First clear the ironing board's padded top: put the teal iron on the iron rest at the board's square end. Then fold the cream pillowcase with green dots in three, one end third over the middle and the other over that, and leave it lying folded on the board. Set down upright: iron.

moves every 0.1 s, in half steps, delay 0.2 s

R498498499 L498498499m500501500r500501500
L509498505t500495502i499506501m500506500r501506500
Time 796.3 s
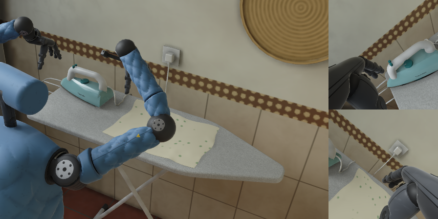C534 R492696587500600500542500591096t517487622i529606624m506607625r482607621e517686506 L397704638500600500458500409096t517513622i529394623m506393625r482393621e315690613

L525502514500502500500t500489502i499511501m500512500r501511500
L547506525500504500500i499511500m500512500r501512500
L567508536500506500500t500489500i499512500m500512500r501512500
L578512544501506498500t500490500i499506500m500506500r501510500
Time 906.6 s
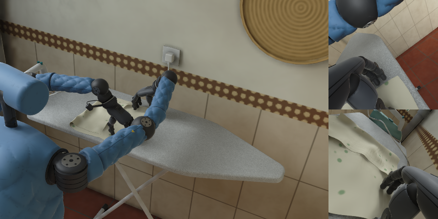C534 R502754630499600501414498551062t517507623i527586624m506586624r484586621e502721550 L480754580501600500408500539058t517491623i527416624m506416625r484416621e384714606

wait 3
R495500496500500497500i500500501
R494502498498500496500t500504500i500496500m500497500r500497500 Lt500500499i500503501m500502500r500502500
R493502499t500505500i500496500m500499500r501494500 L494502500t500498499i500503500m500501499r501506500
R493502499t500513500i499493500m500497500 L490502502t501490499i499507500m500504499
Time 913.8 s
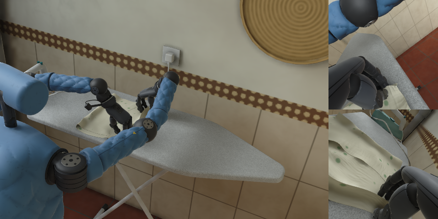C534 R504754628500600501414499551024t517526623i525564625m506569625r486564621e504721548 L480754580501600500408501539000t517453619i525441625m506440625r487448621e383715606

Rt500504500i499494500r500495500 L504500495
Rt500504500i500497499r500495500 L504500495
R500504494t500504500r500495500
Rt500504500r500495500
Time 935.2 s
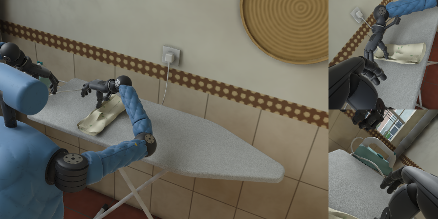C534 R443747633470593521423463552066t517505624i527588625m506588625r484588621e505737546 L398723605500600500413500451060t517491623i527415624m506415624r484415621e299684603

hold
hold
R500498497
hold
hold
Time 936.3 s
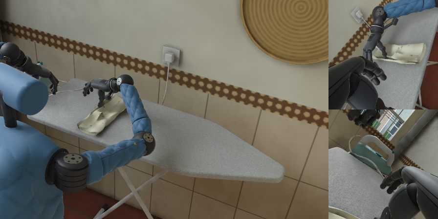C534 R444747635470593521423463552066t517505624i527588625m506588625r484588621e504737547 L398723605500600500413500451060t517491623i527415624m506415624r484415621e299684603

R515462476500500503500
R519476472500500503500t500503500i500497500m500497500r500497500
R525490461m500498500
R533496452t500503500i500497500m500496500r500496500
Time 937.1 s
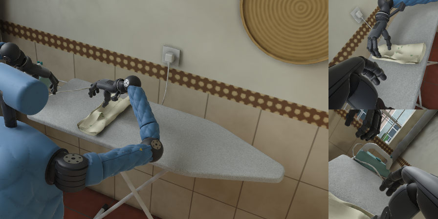C534 R452740623467592521424461552053t517511624i527581625m506580625r484581621e512737537 L398723605500600500413500451060t517491623i527415624m506415624r484415621e299683603

R497524479t500501500i500499500m500499500
R496524483t500506500i500496500m500498500
R492522491t500499500i500501500m500501500
R487516497m500501500
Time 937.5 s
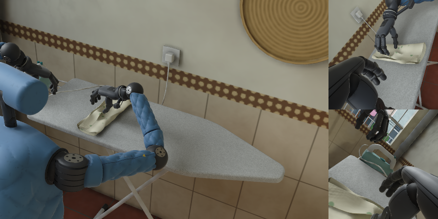C534 R454744616467592521424461552046t517516623i526578624m506578624r484580621e516740531 L398723605500600500413500451060t517491623i527415624m506415624r484415621e299683603

R483512501i500502500
R483508504
R482502506
R482498506
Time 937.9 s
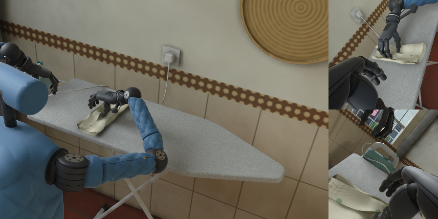C534 R452749615467592521424461552047t517515623i526578625m506579624r485579621e516742530 L398723605500600500413500451060t517491623i527415624m506415624r484415621e299683603

R483496504
R486498504
R490498502
hold
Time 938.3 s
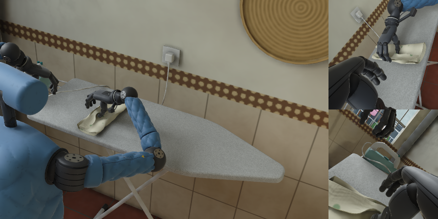C534 R448749616467592520424461552048t517515623i526579625m506579624r485579621e514743532 L398723605500600500413500451060t517491623i527415624m506415624r484415621e299683603

hold
hold
Rt500501500i500499500r500495500
R501498496502500501500t500507500i500496500m500498500r501494500
R501498496502500504500t500502500i500498500r500499500
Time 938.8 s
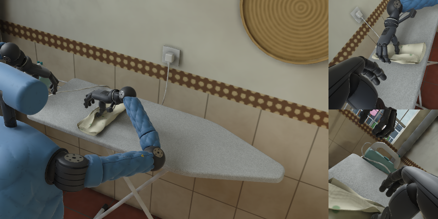C534 R447749617467592521424461552048t517515623i526579625m506579624r485579621e514743533 L398723605500600500413500451060t517491623i527415624m506415624r484415621e299683603

R501498496t500504500i500495500m500495500r500496500
R500498494503502503500t500504500i500495500
R500498494503502503500i500495500m500496500r500495500
R501498496502500504500t500504500i500495500m500496500r500496500
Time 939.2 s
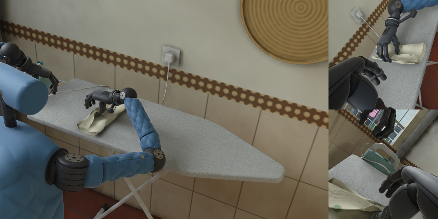C534 R447749617465591522425459551039t517519623i526574625m506575624r485574621e514744532 L398723605500600500413500451060t517491623i527415624m506415624r484415621e299683603

R502498494t500503500i500495500m500496500r500495500
R504498495500500503500t500504500i500495500m500496500r500495500
R502496494502500504500t500504500i500495500m500496500r500495500
R502498494t500504500i500496500m500496500r500496500
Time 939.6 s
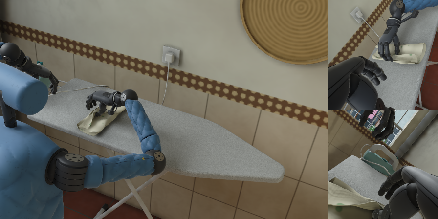C534 R447750616463590523426456551029t517524624i525568625m506570624r486568621e515745531 L398723605500600500413500451060t517491623i527415624m506415624r484415621e299683603

R502500494502500501500t500504500i500495500m500496500r500495500
R504498495t500504500i500495500m500496500r500495500
Rt500504500i499495500m500496500r500495500
R501498496t499504500i499495500m500496500r500495500
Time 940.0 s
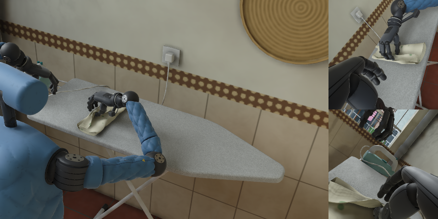C534 R448750615461589524427455551019t517528624i525562625m506565624r486562621e515746529 L398723605500600500413500451060t517491623i527415624m506415624r484415621e299683603

R501498496t499504500i499494500m500496500r500495500
R503498497t500505500i499494500m500495500r500495500
R503498497t500505500i499494500m500495500r500495500
R501498496t500505500i499494499m500495500r500495500
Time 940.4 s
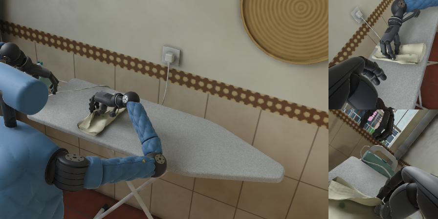C534 R449750615461589524427455551008t517533624i524555625m506560624r487555621e515746529 L398723605500600500413500451060t517491623i527415624m506415624r484415621e299683603

Rt500505500i500495499m500495500r500495500
Rt500506500m500495500r500496500
Rt500504500m500494500
Rt500503499i500498499m500493499
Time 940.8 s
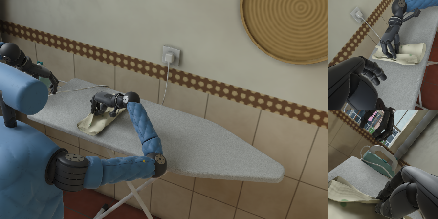C534 R449750615461589524427455551001t516536625i524551625m506555625r487549621e516746528 L398723605500600500413500451060t517491623i527415624m506415624r484415621e299683603

Rt501511497i500495498m500497498
Rt502523492i499489495m500494496
Rt504534487i499485493m500492495
Rt505536484i499483492m500489494
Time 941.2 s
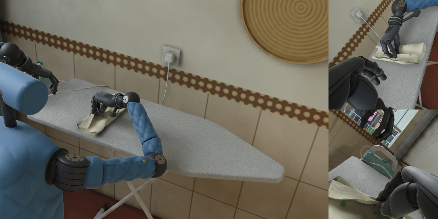C534 R449750615461589524427455551000t516535625i524549624m506553626r487548621e516746528 L398723605500600500413500451060t517491623i527415624m506415624r484415621e299683603

hold
hold
hold
R498488499497500492500
R498480499492500482500e498458524
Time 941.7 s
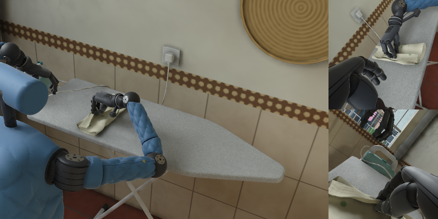C534 R449750615461589524427455551000t516538625i524550625m506554626r487548621e516746528 L398723605500600500413500451060t517491623i527415624m506415624r484415621e299683603

R498474499490500475500
R500472497490500475500
R504464495488500474500
R508460494488500474500
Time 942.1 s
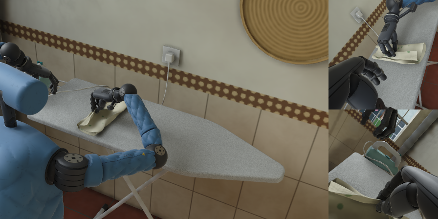C534 R449746615474595518422468553000t516538624i524550625m506554626r487548621e515739532 L398723605500600500413500451060t517491623i527415624m506415624r484415621e299683603

R509456492488500474500
R511458491488498474500
R512462492490498475500
R512470492491500477500
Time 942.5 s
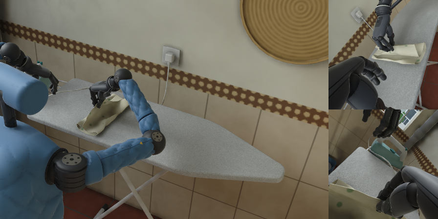C534 R452738613493599509417489555000t516539624i524551625m506555626r487548621e513727538 L398723605500600500413500451060t517491623i527415624m506415624r484415621e299683603

R515474492491500479500
R515474492492500482500
R516478490492500482500
R513482490495500485500
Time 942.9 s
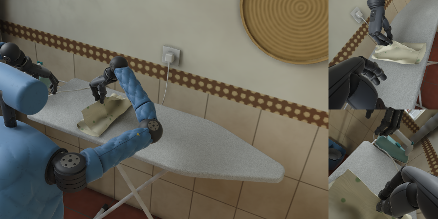C534 R456732612509600501417507555000t516540624i524551625m506555626r487548621e509717542 L398723605500600500413500451060t517491623i527415624m506415624r484415621e299683603

R508490494498500490500
hold
R500498497
hold
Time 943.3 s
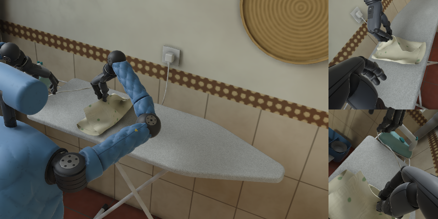C534 R459730610518598498418516554000t516540624i524551625m506555626r487548621e507712543 L398723605500600500413500451060t517491623i527415624m506415624r484415621e299683603

hold
hold
hold
hold
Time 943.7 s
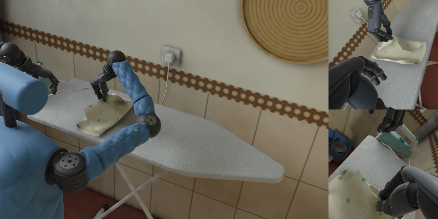C534 R458730610518598498418516554000t516540624i524551625m506555626r487548621e507712543 L398723605500600500413500451060t517491623i527415624m506415624r484415621e299683603

hold
hold
hold
hold
hold
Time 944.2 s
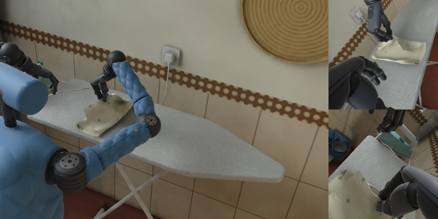C534 R458730610518598498418516554000t516540624i524551625m506555626r487548621e507712543 L398723605500600500413500451060t517491623i527415624m506415624r484415621e299683603

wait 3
R483502504497500495500
R470508511495500488500
R463512513496502483500
R463516513496502483500e465484528
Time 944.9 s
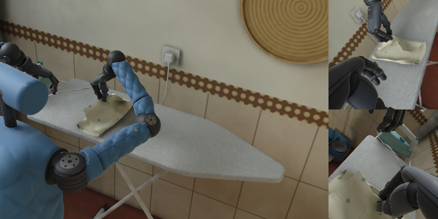C534 R457730611519598497418518554000t516540624i524551625m506555626r487548621e506712545 L398723605500600500413500451060t517491623i527415624m506415624r484415621e299683603

R463524513495502485500
R464530514495502485500
R467534511497500485500
R471534509498500487500
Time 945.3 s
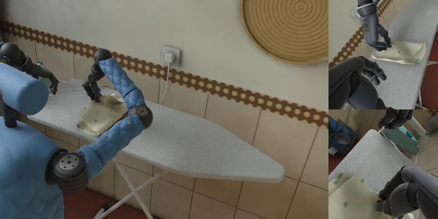C534 R450735614531595492421530554000t516540624i524551625m506555626r487548621e499709551 L398723605500600500413500451060t517491623i527415624m506415624r484415621e299684603

R478532507498500490500
R483526504497502492500
R487522502498502493500
R490520502500500494500
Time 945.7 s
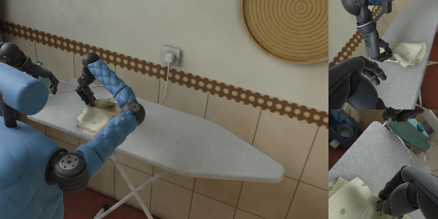C534 R444742617540591489425539553000t516540624i524551625m506555626r487548621e492710556 L398723605500600500413500451060t517491623i527415624m506415624r484415621e299684603

R492518501
R494516500500500497500
hold
hold
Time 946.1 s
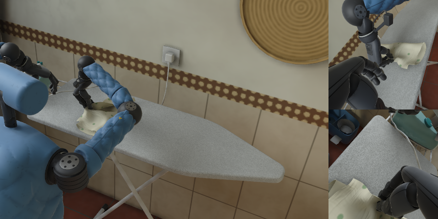C534 R441747618544589488427543553000t516540624i524551625m506555626r487548621e489711558 L398723605500600500413500451060t517491623i527415624m506415624r484415621e299684603

hold
hold
hold
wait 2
R497496500502500507500t504526488i499485493m500491495r500503501
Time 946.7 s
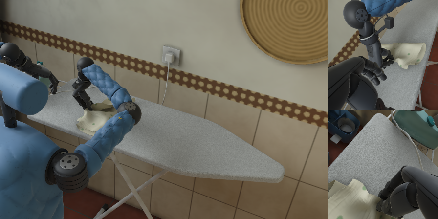C534 R441748618544589488427544553000t516540624i524551625m506555626r487548621e489712559 L398723605500600500413500451060t517491623i527415624m506415624r484415621e299684603

R493496502504500511500t502504497i501505500m500507499r499514502
R494496500505500512500t501478500i503528501m500524499r497530501
R497496500505500515500t501468500i503531500m500527499r497531499
R498496499507500516500t500470500i503526498m500521499r498520498
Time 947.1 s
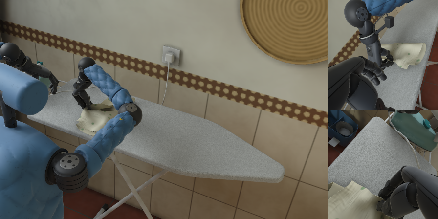C534 R440748619540591489425539554001t516540623i524555625m506560625r487557623e490713558 L398723605500600500413500451060t517491623i527415624m506415624r484415621e299684603

R500498500507500516500t500485499i501511498r499510499e520514489
R502496501508500518500t500495500
R503496500508500518500
R507496498509498521500
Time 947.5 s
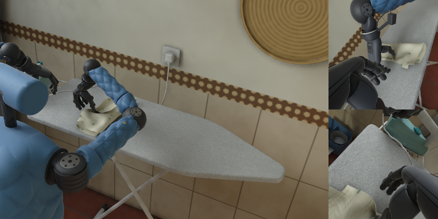C534 R439748619528596494421526556059t517509623i527584624m506585625r484584621e494716556 L398723605500600500413500451060t517491623i527415624m506415624r484415621e299684603

R510494498510498522500
R514490499512498523500
R514486499510498525500
R518486500510498525500
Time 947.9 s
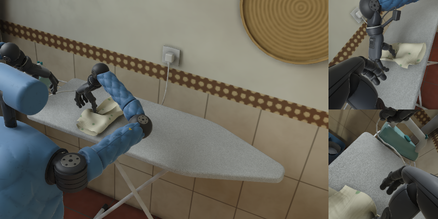C534 R440747620513599502418509556060t516508624i527585624m506585625r484585621e500721552 L398723605500600500413500451060t517491623i527415624m506415624r484415621e299684603

R520488501510498525500
R529488504512498523500
R536488504510498522500
R542488507509500521500
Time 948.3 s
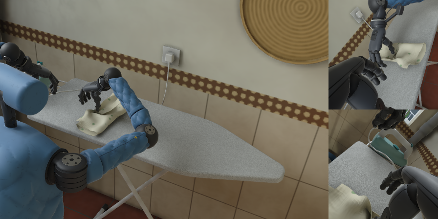C534 R444745621494599510417489555060t516508624i527585624m506585625r484585621e506727546 L398723605500600500413500451060t517491623i527415624m506415624r484415621e299684603

R542490510507500519500
R538494511507498516500
R534496513507498514500e503516490
R531496513506500511500e501508496
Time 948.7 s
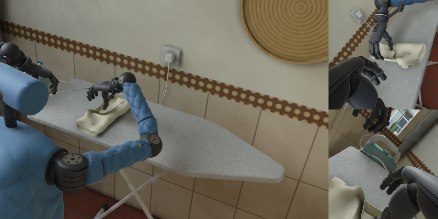C534 R452743623479596517419473553060t516508624i527585624m506585625r484585621e510733541 L398723605500600500413500451060t517491623i527415624m506415624r484415621e299684603

R529496515505500510500
R530498518503500508500
R525498517502500507500
R513498509
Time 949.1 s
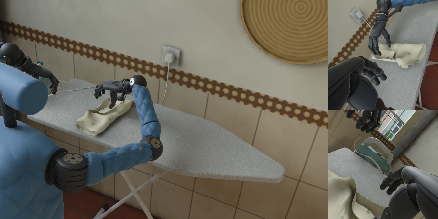C534 R459743627471593521422464551060t516508624i527585624m506585625r484585621e511736539 L398723605500600500413500451060t517491623i527415624m506415624r484415621e299683603

hold
hold
hold
hold
R489494482510500495500t500497500i500503500m500503500r500504500
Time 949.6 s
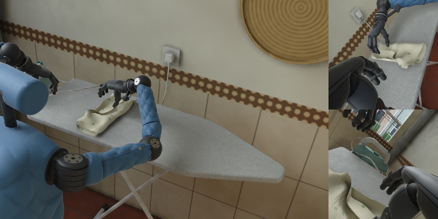C534 R462743629469593521423462551060t516508624i527585624m506585625r484585621e510737540 L398723605500600500413500451060t517491623i527415624m506415624r484415621e299683603

R476492464519500490500
R471492457522500490500
R470494461521502491500
R469496465518502492500
